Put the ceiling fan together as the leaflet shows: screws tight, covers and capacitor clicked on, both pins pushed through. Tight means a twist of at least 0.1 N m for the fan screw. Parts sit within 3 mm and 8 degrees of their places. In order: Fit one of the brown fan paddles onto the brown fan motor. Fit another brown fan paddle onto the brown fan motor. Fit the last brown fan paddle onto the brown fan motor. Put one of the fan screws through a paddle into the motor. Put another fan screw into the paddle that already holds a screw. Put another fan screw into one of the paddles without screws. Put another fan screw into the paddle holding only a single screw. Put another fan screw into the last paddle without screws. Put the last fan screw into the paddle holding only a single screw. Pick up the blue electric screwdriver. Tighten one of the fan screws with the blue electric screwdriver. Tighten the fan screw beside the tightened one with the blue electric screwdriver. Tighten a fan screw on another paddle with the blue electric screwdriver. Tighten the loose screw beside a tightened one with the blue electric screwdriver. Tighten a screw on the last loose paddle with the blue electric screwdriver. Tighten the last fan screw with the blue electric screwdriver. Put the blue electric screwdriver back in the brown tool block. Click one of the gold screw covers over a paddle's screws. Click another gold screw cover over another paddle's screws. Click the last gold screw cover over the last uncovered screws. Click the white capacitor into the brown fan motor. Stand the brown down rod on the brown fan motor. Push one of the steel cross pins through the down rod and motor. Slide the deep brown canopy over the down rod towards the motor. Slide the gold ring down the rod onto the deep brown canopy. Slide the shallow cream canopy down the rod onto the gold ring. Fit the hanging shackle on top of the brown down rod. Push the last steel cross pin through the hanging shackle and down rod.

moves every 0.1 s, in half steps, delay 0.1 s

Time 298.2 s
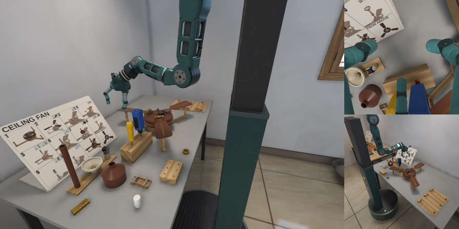C524 R426569443469594515592526531081t500451652i543525652m458524652e516526405

R466492411511462494500
R468496409511462494500
R471498407511464494500
R474500407511464494500
R476498411511464494500
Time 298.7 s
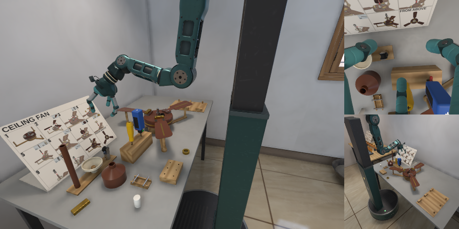C524 R418568419469594516578516561081t500451652i543525652m458524652e513526403

R478498410512464493500
R482498409512464493500
R488498407511464494500
R490498403510464493500
R491498397510462493500
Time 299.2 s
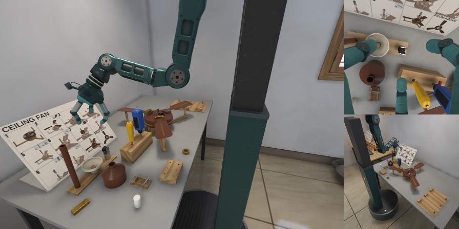C524 R414567395469594516554503584081t500451652i543525652m458524652e506525401

R492500396511464494500
R497506395512464493500
R501510394511464492500
R503512393510464493500
R508520394510466493500
